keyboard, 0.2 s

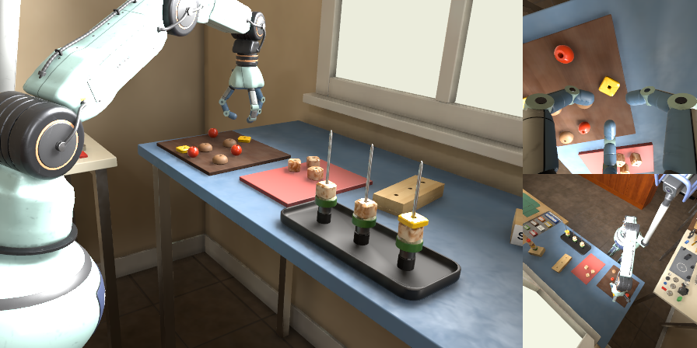R -33 332 1318, 0 100 -1, 99 0 -14, 49, tips 0 -32 133, 28 16 133, -28 16 133. Base. Camera 405, 1 35 94, 100 -3 0

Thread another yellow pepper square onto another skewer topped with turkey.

> a1 f1 w3 x1
